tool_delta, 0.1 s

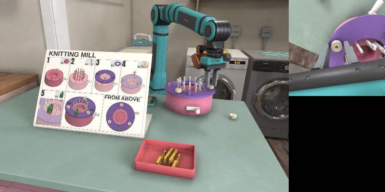R 292 284 907, 0 100 -1, -86 0 -51, 35. Camera 399, 0 35 94, 100 -1 0

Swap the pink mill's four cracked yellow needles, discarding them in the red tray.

R501500500500499483500
